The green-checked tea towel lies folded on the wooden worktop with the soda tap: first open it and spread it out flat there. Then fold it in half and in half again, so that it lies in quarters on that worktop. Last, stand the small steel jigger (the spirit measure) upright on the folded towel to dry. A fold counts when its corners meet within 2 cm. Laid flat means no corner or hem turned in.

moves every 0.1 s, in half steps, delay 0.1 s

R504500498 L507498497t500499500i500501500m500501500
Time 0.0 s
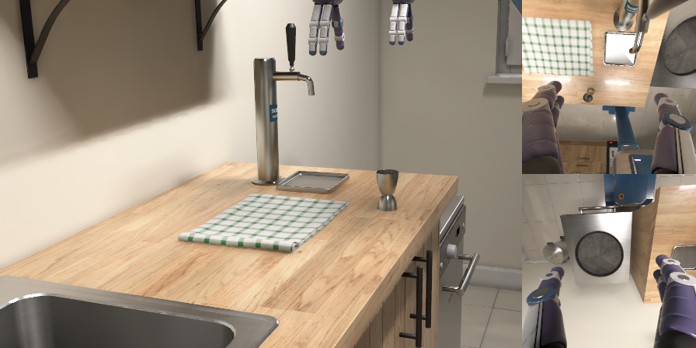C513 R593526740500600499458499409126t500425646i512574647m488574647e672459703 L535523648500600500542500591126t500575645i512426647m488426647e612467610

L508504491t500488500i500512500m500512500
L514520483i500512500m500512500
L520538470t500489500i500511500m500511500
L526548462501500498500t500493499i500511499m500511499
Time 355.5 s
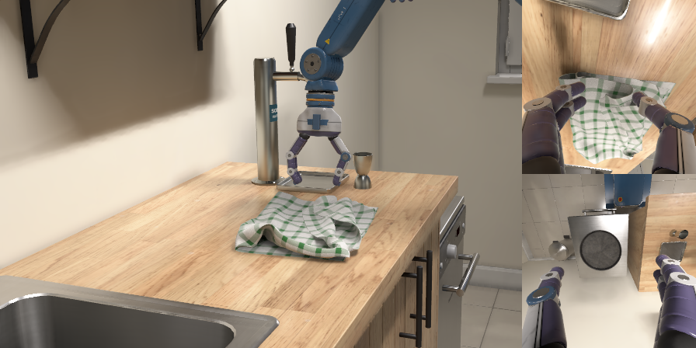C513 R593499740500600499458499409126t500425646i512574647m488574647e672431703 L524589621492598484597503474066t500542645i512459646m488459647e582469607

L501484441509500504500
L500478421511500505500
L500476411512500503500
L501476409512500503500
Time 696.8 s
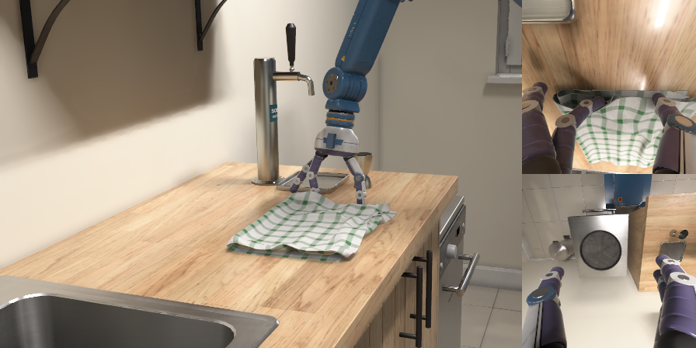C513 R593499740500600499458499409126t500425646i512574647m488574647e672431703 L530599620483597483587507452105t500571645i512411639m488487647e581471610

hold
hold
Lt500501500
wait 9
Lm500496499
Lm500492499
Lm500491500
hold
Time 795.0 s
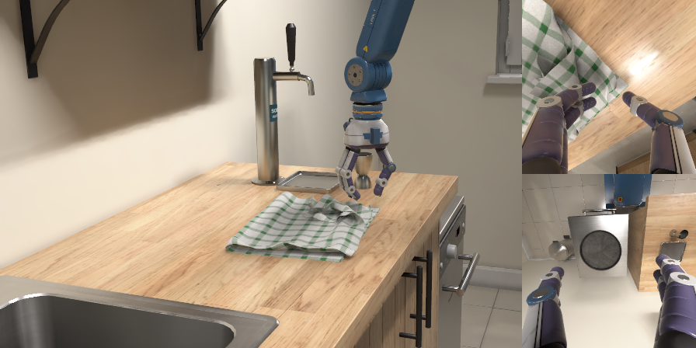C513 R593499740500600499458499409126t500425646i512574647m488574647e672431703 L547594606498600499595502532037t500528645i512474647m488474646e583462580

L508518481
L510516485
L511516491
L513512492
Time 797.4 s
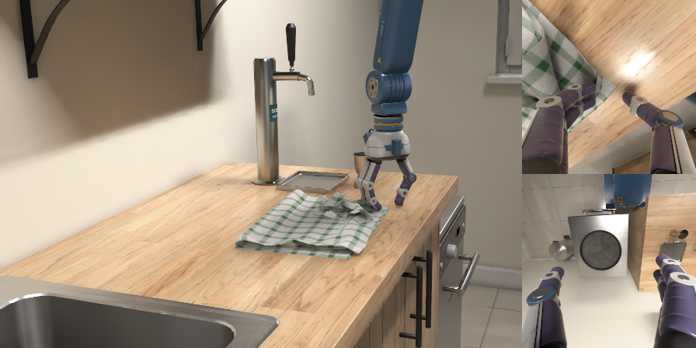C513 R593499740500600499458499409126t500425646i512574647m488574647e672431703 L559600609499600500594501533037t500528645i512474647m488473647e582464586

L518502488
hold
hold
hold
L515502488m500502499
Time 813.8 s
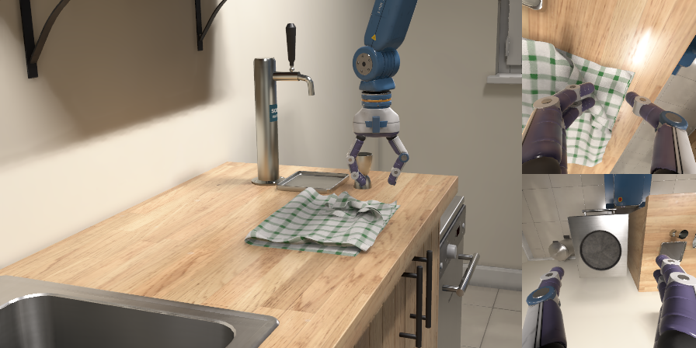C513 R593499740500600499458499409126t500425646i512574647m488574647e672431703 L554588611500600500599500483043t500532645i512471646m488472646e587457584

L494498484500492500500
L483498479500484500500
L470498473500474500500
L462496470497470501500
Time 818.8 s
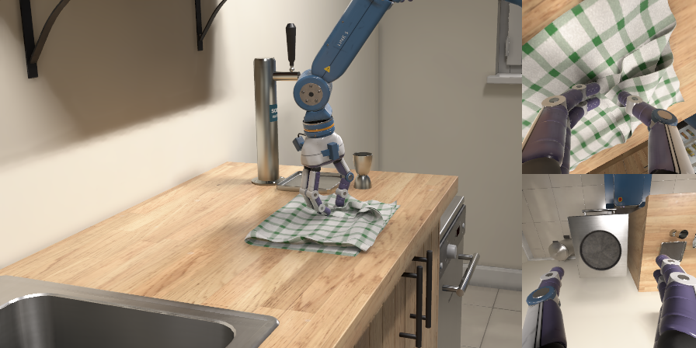C513 R593499740500600499458499409126t500425646i512574647m488574647e672431703 L529597599514599510584483552022t500520645i512481647m488481647e576477576

L509496497496498502500t500496500i500505500m500505500
L511498498495498504500t500496500i500505500m500505500
L512498496496500507500t500496500i500505500m500505500
L512496496494500508500t500496500i500505500m500506500
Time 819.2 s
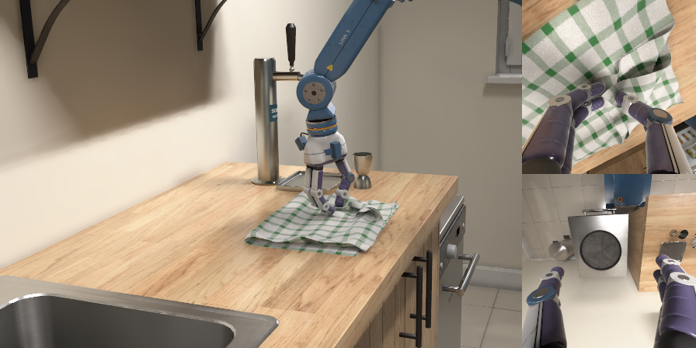C513 R593499740500600499458499409126t500425646i512574647m488574647e672431703 L530597600512599508584486553012t500515645i512487647m488487647e577476576

L512496496493500510500t500496500i500505500m500505500
L512496496491498510500t500496500i500505500m500506500
L513494495491498510500t500496500i500505500m500506500
L512494496494500508500t500496501i500506500m500506500
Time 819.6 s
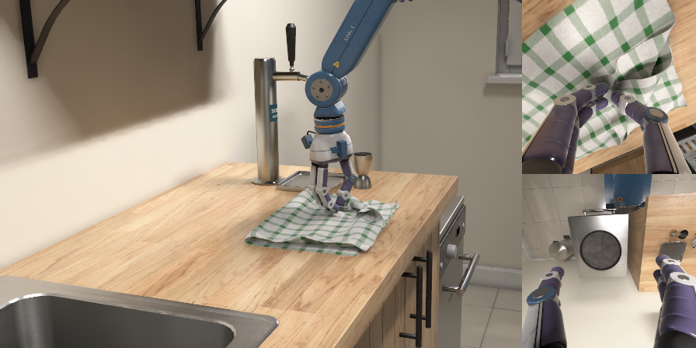C513 R593499740500600499458499409126t500425646i512574647m488574647e672431703 L531597600505600503584494553001t500511645i512492647m488493647e578473577

L509496494497500505500t500496501i500506500m500506500
Lt500495500i500506500
Lt500493499
Lt500493497i500504498m500506497
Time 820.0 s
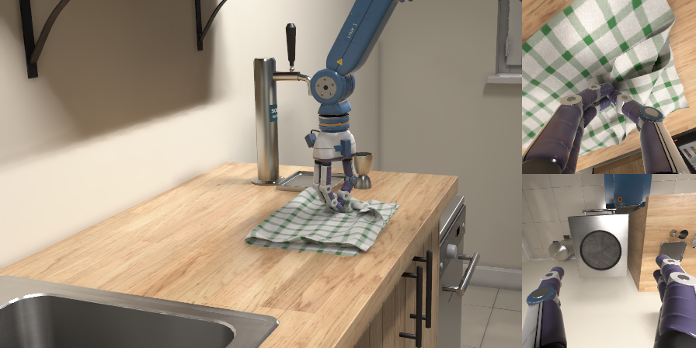C513 R593499740500600499458499409126t500425646i512574647m488574647e672431703 L532597600502600502585498553000t500508647i512498647m488496648e578471577

L507496493t500485492i500511494m500514493
Lt500478487i500517491m500521489
Lt500476486i500518490m500522488
hold
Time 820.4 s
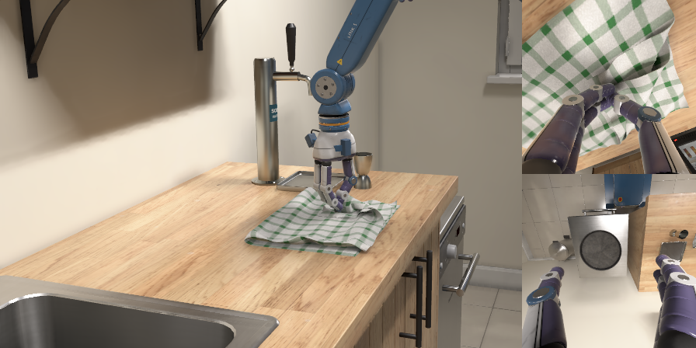C513 R593499740500600499458499409126t500425646i512574647m488574647e672431703 L532597601502600502585498553000t500503645i512501646m488499647e578471577

hold
Lt500480488
L507496493499500502500
L509492494
L509488494497502501500
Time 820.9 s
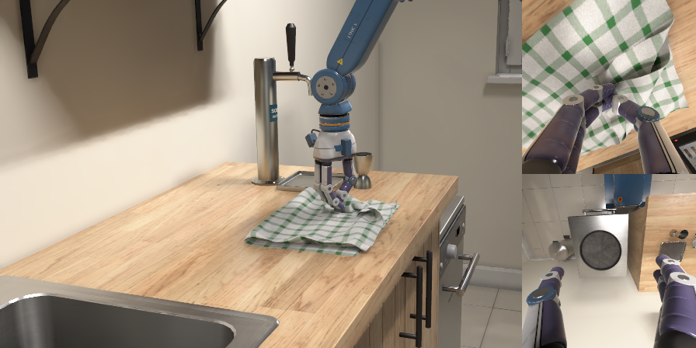C513 R593499740500600499458499409126t500425646i512574647m488574647e672431703 L532597601501600502585498553000t500501644i512501646m488500646e578471577

L512482493497504501500
L513480495498506503500
L517478497498506503500
L519478496497506501500
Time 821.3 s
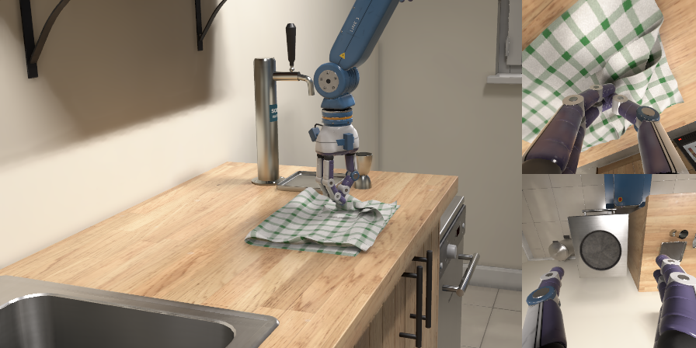C513 R593499740500600499458499409126t500425646i512574647m488574647e672431703 L533594601500600501587499550000t500501644i512501646m488500646e580469576

L524476497498508499500
L526476498498508499500
L523478498498508499500
L519482496499506502500
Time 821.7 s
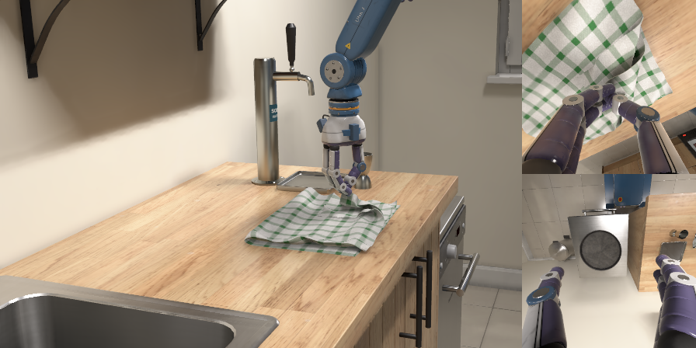C513 R593499740500600499458499409126t500425646i512574647m488574647e672431703 L537589602500600500589500545000t500501644i512501646m488500646e582465575

L514490493
L510494492
L508496491498500499500
hold
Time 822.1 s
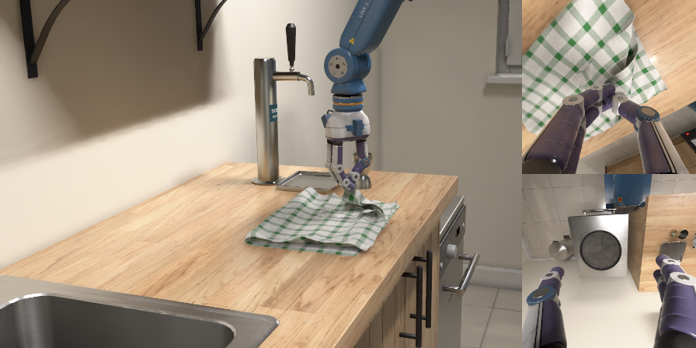C513 R593499740500600499458499409126t500425646i512574647m488574647e672431703 L538588603500600500590500543000t500501644i512501646m488500646e584463574

L506498492
L507498493
L519494496499504502500
L532490500497506505500
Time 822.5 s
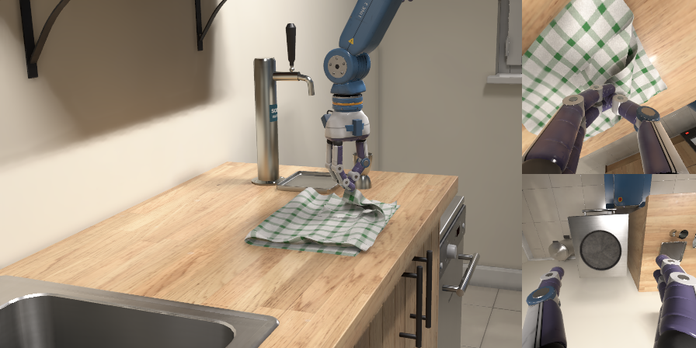C513 R593499740500600499458499409126t500425646i512574647m488574647e672431703 L538588603500600500591500542000t500501644i512501646m488500646e584463575

L543488505497508508500
L553490507496508509500
L557496509492506512500
L555504508492502512500
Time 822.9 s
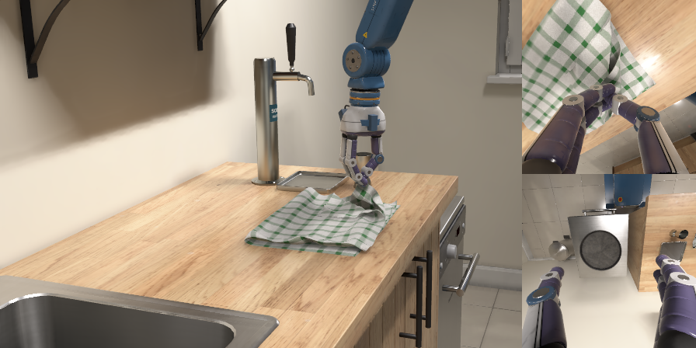C513 R593499740500600499458499409126t500425646i512574647m488574647e672431703 L546586606494600498593506537000t500501644i512501646m488500646e586459576

L553512507494500513500
L550518505494500513500
L548524504495500511500
L543524505498498511500
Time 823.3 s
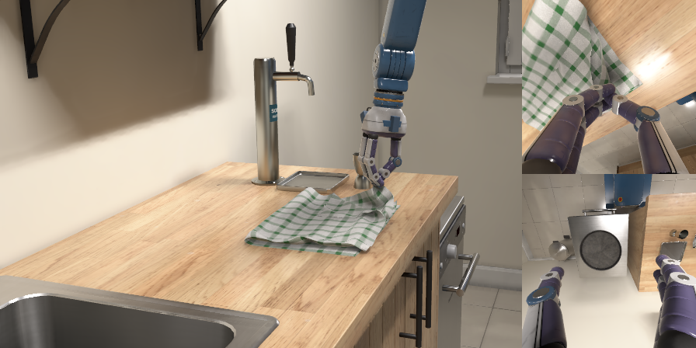C513 R593499740500600499458499409126t500425646i512574647m488574647e672431703 L555588609485599493592517535000t500501644i512501646m488501646e588455587

L538524504498498511500
L535524502497500508500
L531524501498500506500
L526522501498500506500
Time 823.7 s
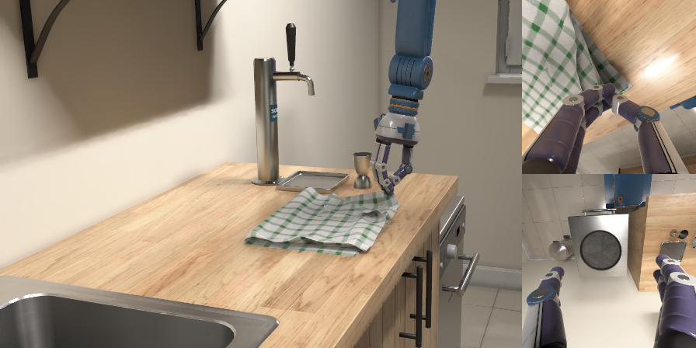C513 R593499740500600499458499409126t500425646i512574647m488574647e672431703 L560592611479597491591523535000t500501644i512501646m488501646e589456599

L524518500
L522514500
L517510500
hold
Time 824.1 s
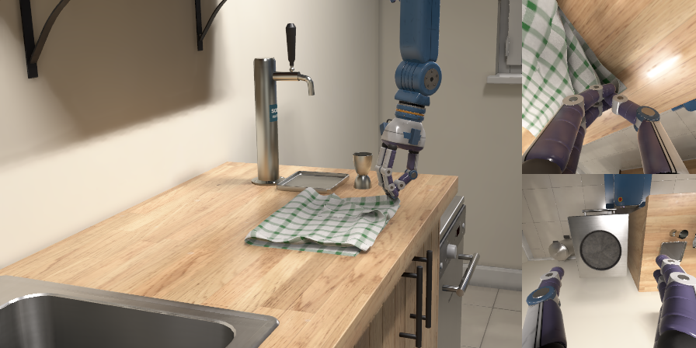C513 R593499740500600499458499409126t500425646i512574647m488574647e672431703 L562595612477597491590525535000t500501644i512501646m488501646e589458606

hold
hold
Lt500485490i500512492m500513492
L512504496499500502500t500502497i500495498m500495498
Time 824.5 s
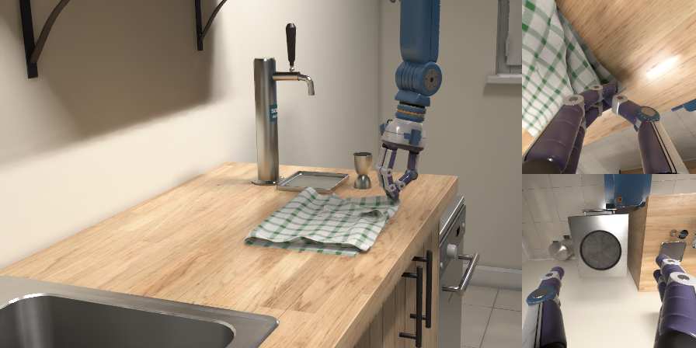C513 R593499740500600499458499409126t500425646i512574647m488574647e672431703 L562595612477597491590525535000t500501644i512501646m488501646e589458606

Lt500520501i500476501m500474502
Lt500526502i500471501m500468501
Lt500525503
Lt500516501i500486500m500486499
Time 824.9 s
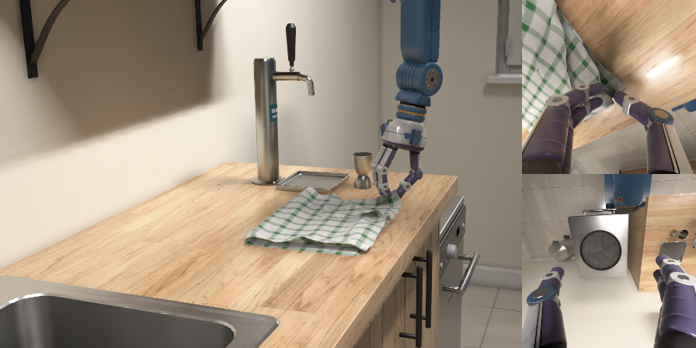C513 R593499740500600499458499409126t500425646i512574647m488574647e672431703 L563595612476597491590525535025t500520645i512479647m488478647e589458607

Li500494500
Lm500499500
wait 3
L514504497
L517504497
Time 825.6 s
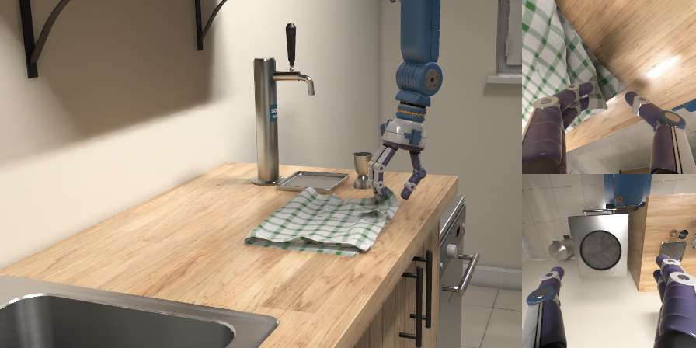C513 R593499740500600499458499409126t500425646i512574647m488574647e672431703 L562595612476597491590525534045t500532646i512470646m488469647e589458607

L517504497
L516502498
L516502498
L517502500
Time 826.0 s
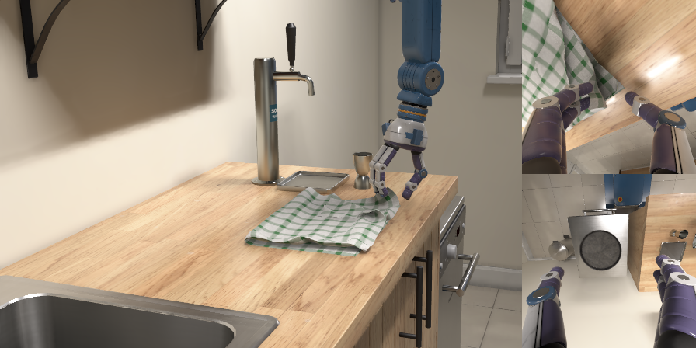C513 R593499740500600499458499409126t500425646i512574647m488574647e672431703 L563595613476597491590525534045t500532646i512470646m488469647e590458608

L517500500
L517498500
L518498498
L517494497
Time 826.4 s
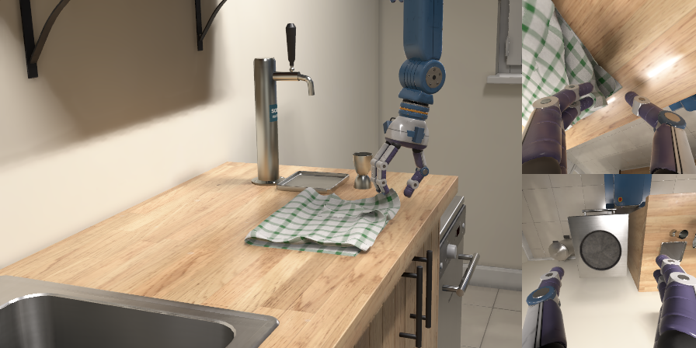C513 R593499740500600499458499409126t500425646i512574647m488574647e672431703 L564594613476597491590525534045t500532646i512470646m488469647e591457609

L514490497
L513492499
L514498497
hold
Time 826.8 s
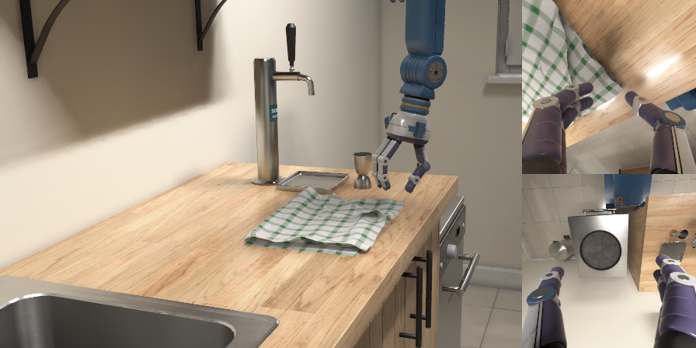C513 R593499740500600499458499409126t500425646i512574647m488574647e672431703 L565592613476597491590525535045t500532646i512470646m488469647e593454609

hold
hold
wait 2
L513506499
hold
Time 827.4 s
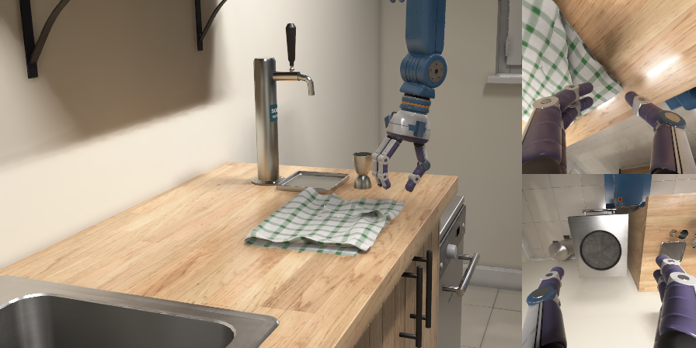C513 R593499740500600499458499409126t500425646i512574647m488574647e672431703 L565591613476597491590525534045t500532646i512470646m488469647e593454609

hold
hold
L507504493499504497500
L502502489500512493500
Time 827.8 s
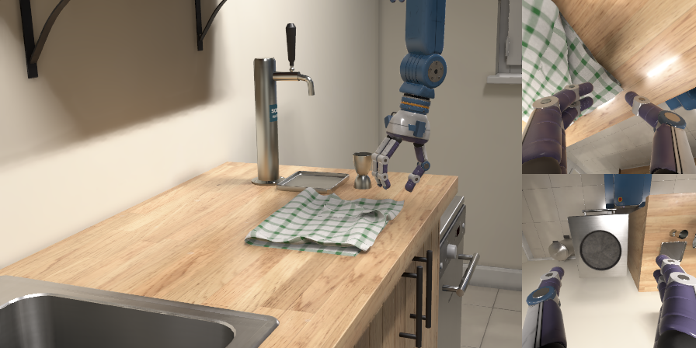C513 R593499740500600499458499409126t500425646i512574647m488574647e672431703 L565591613477597491591525534045t500532646i512470646m488470647e593454610

L496500488502518489500
L493500486501522488500
L491498484502524487500
L491496484502524487500
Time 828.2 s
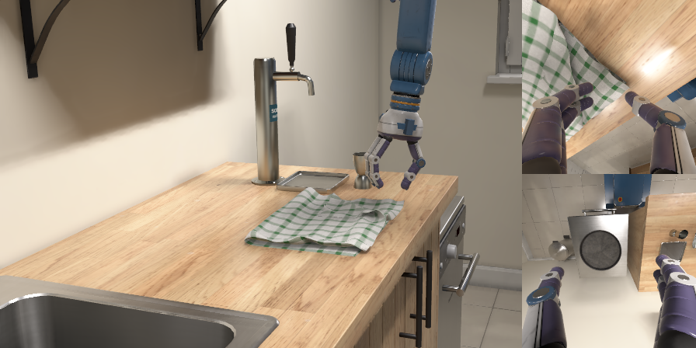C513 R593499740500600499458499409126t500425646i512574647m488574647e672431703 L561590612483598494596517522045t500532646i512470646m488470647e590454598

L490494483502524487500
L488494482501524488500
L488492482501524488500
L488492482501522488500
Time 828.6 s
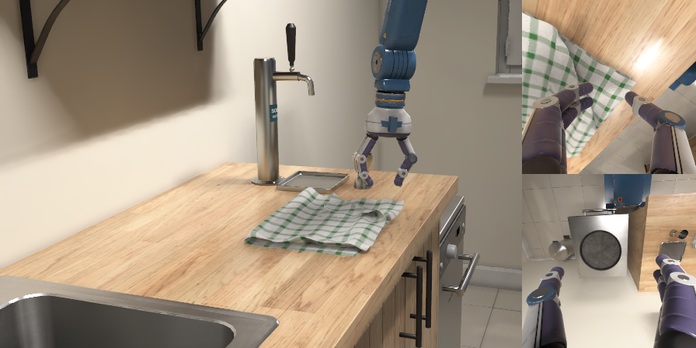C513 R593499740500600499458499409126t500425646i512574647m488574647e672431703 L557588611492600498600508505045t500532646i512470646m488470647e588455586

L491494484501520488500
L493494486501516491500
L499494487501510496500
hold
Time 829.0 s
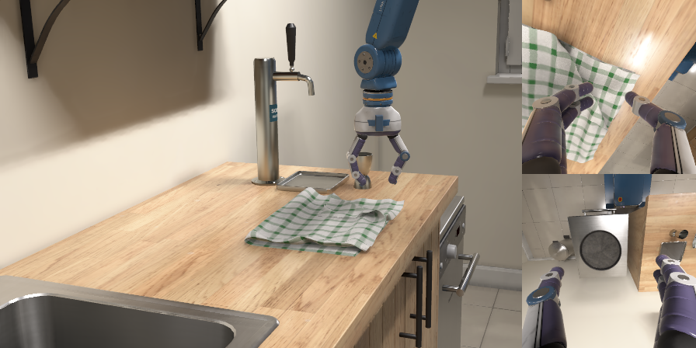C513 R593499740500600499458499409126t500425646i512574647m488574647e672431703 L554587610500600500600500492045t500532646i512470646m488470647e587457581

L507498490
hold
L505500489
L493500486500492500500
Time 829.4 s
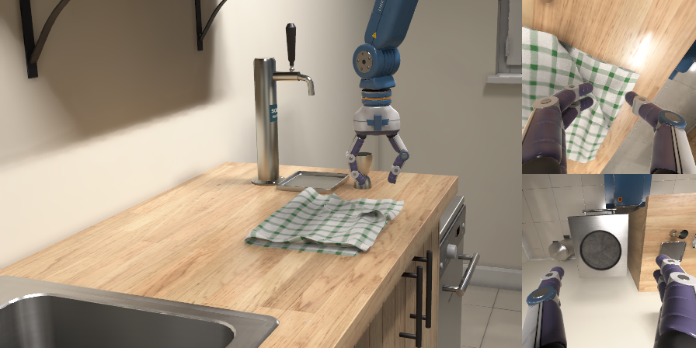C513 R593499740500600499458499409126t500425646i512574647m488574647e672431703 L553587610500600500600500491045t500532646i512470646m488470647e587457581

L478500478500484500500
L465502474498476499500
L454502471497472501500
L451502472499472502500
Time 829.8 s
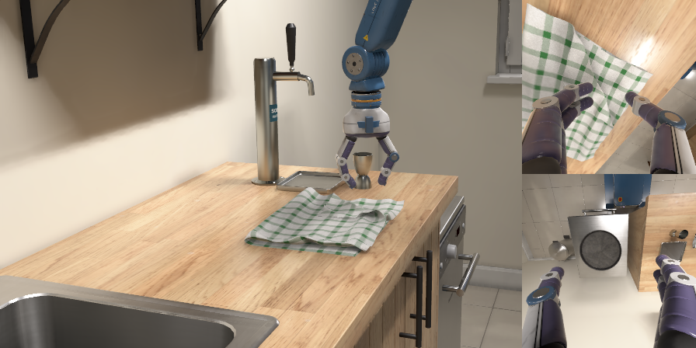C513 R593499740500600499458499409126t500425646i512574647m488574647e672431703 L547588607501600500600499504045t500532646i512470646m488470647e586459579

L451500472499470502500
L451502472499470502500
L453500473499472502500
L461500476499476502500
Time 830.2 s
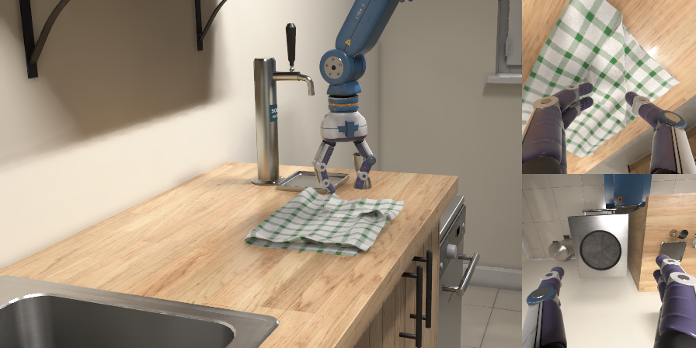C513 R593499740500600499458499409126t500425646i512574647m488574647e672431703 L535588603500600501597500525045t500532646i512470646m488470647e583464576

L468500479499480502500
L486500486497488501500
L498496492
hold
